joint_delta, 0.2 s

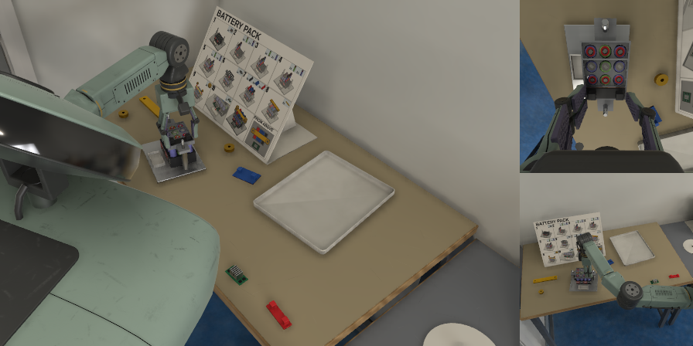R joints -60 102 89 72 79 95 120, 789 241 103, 0 0 -100, 73 -68 0, 65. Torso joints 618. Base. Camera -119 -362 925, 69 29 -67, 39 -92 0

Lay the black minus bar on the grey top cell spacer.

R500502499499499502501500 B500500500
